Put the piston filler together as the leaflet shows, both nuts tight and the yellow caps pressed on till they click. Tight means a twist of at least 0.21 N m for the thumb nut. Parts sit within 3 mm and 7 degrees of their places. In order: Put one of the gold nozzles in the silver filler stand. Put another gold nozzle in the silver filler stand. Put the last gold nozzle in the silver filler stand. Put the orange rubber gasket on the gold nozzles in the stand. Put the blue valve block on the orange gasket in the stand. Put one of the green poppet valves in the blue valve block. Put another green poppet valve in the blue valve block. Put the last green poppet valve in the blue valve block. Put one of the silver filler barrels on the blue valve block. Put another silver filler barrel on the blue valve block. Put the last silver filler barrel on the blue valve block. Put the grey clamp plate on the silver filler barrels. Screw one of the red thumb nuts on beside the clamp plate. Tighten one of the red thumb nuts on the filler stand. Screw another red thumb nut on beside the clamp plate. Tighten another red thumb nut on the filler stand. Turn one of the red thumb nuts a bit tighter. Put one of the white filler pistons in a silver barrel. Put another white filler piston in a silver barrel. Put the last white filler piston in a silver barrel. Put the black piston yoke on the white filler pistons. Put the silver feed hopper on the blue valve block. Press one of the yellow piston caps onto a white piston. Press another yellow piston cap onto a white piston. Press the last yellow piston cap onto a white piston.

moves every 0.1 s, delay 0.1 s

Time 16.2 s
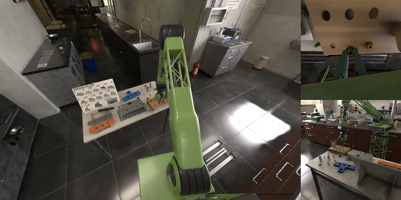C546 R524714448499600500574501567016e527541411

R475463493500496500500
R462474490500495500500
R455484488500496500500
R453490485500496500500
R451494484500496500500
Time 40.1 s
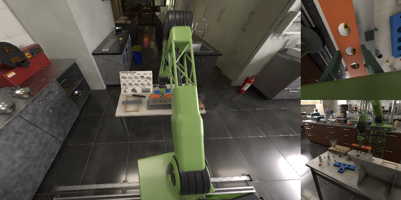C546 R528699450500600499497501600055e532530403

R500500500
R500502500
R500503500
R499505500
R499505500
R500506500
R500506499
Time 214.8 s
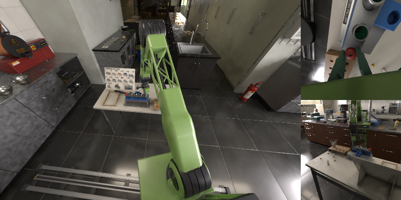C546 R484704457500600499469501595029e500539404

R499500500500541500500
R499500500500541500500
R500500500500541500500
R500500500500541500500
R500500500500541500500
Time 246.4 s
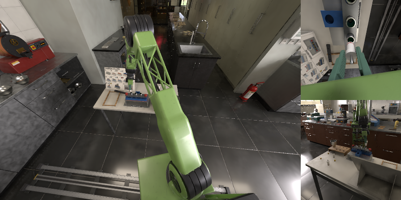C546 R441685461484599498516500401028e484535395

hold
hold
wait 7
R502501498500500499500
R502503498
R501504499
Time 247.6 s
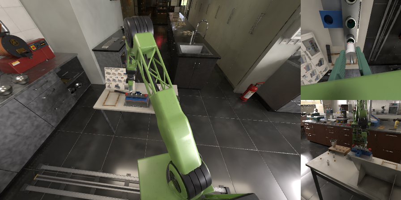C546 R442686461484599498516500401028e484535395

R501505500
R500505500
R500505501
hold
R500501500
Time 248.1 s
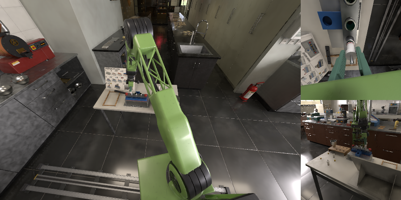C546 R442689461484599498516500401028e483537396

hold
hold
R500508501
R500515501
R500519500
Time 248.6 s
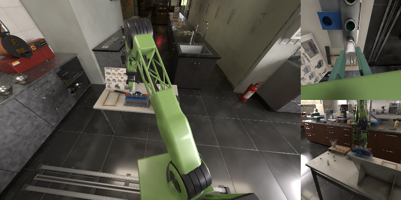C546 R442691461484599498516500401028e482539398

R500516500
R500512500
R500509500
hold
hold
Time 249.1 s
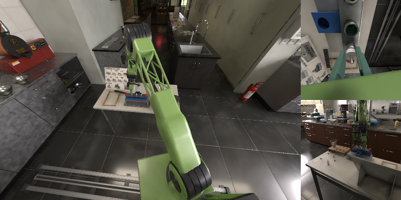C546 R442698461484599498516500401028e482543400

hold
R500500500499500500515
hold
hold
hold
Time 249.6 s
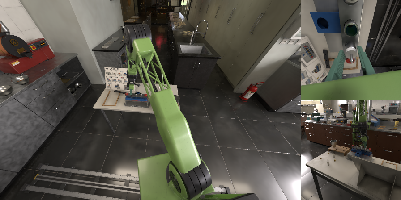C546 R442698461484599497516499401043e482543400

hold
hold
R501492500
R501478499
R512473502501501499500
R530480508501503498500
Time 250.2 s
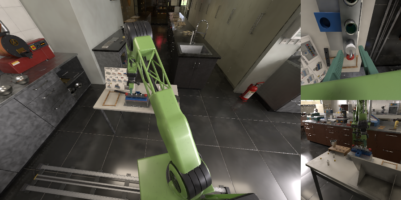C546 R445690461485599498515500401043e484538397

R545492514500504497500
R550502516500504497500
R550510517500504498500
R551514517500504498500
R551515517500504497500
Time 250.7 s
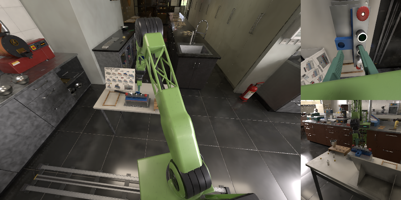C546 R471692470489599499508500400043e499538403

R550514517501503497500
R550514518501503497500
R553513519500504497500
R553511518500504498500
R553510517501503498500
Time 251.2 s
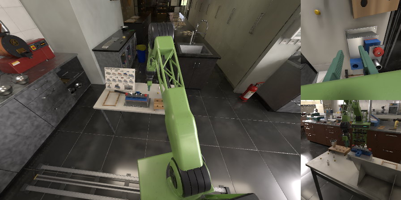C546 R499699480493600500501500400043e516544411

R552510515501503497500
R551510516500504497500
R551511517500504497500
R552514516500504497500
R548520515500504497500
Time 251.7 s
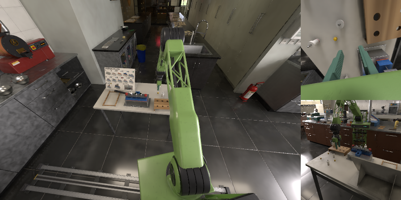C546 R527705489498600501494500400043e533551418

R540527512500504497500
R526528508
R512525503
R503518501
hold
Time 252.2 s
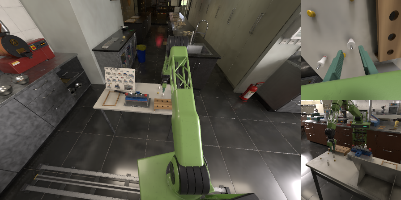C546 R539718492500600500490500400043e540562424

hold
hold
hold
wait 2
R498504500500501500500
R496509500
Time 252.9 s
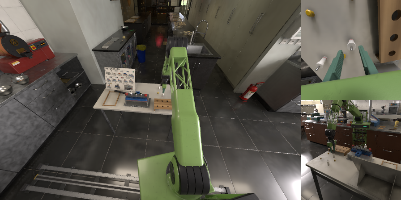C546 R539719493500600501490501401043e540562424

R497517500
R500522500
R500522501
R499518501
R499511500
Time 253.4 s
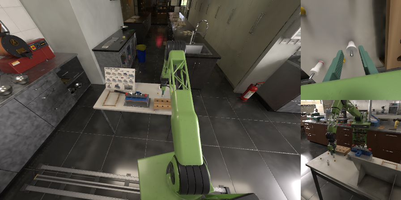C546 R538729493500600501489501401043e539570428

hold
hold
hold
hold
hold
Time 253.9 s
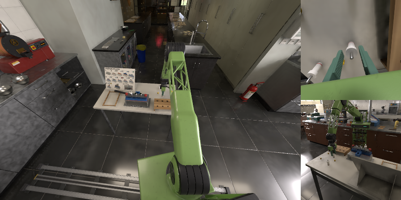C546 R538730493500600501490501401043e539571428

R500500499500500500473
hold
R500500500
hold
hold
hold
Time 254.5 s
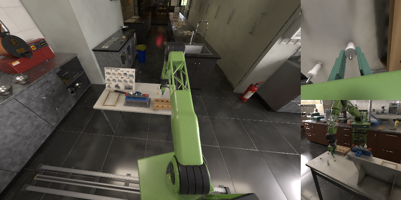C546 R538730493500600501490501401029e539571428

R500497500
R497487499
R492475498
R480467494
R469467489
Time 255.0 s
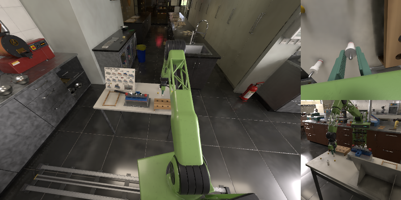C546 R535723492500600501490501401029e536563424

R462470484
R460473482
R458475484
R457475486
R457475486
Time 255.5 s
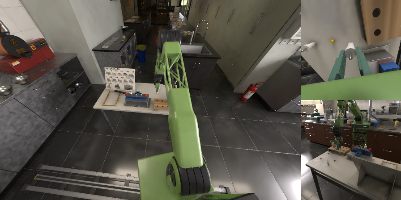C546 R514707484501600501490501401029e521549415

R459475486
R459475484
R458477483
R457477482500500500500
R457477480
